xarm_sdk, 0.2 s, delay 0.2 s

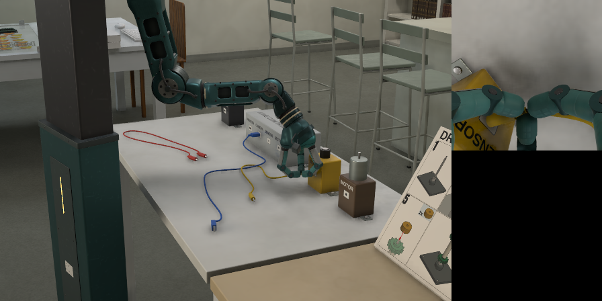R 372 -300 893, 12 -3 -99, -24 97 -6, 5, tips 0 -12 136, 9 5 136, -9 5 137. Base. Camera -767 -1448 1538, 57 75 -34, 79 -61 0
arm.set_servo_cartesian([372.4, -299.5, 893.0, -176.4, 6.4, -165.9])
arm.set_gripper_position(27)
arm.move_thumb(0.0, -11.7, 136.2)
arm.move_index(8.8, 5.1, 136.1)
arm.move_middle(-8.9, 5.1, 136.9)
base.move(0.0, 0.0, 0.0)

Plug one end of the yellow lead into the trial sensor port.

arm.set_servo_cartesian([371.2, -297.6, 893.6, -176.4, 6.4, -165.8])
arm.set_gripper_position(99)
arm.move_thumb(0.0, -18.1, 136.4)
arm.move_index(15.5, 8.9, 136.0)
arm.move_middle(-16.1, 9.3, 136.5)
base.move(0.1, 0.0, 0.0)
